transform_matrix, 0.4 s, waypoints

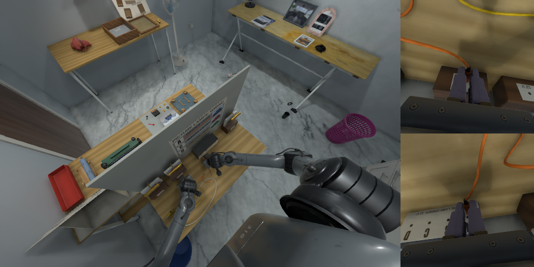R 357 -223 66, 34 1 -94, -4 100 0, 11. L 353 -25 63, 34 2 -94, -4 100 0, 11. Base. Camera 207 -40 979, 33 -28 -90, -65 -76 0
right matrix: -0.938 -0.035 0.344 0.357 -0.035 0.999 0.008 -0.223 -0.344 -0.005 -0.939 0.066; gripper: 0.011
left matrix: -0.938 -0.038 0.344 0.353 -0.035 0.999 0.015 -0.025 -0.345 0.003 -0.939 0.063; gripper: 0.011
base: 0.000 0.000 0.000

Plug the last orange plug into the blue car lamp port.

right matrix: -0.938 -0.035 0.344 0.371 -0.035 0.999 0.007 -0.228 -0.344 -0.005 -0.939 0.056; gripper: 0.000
left matrix: -0.938 -0.037 0.344 0.363 -0.035 0.999 0.014 -0.028 -0.345 0.002 -0.939 0.056; gripper: 0.000
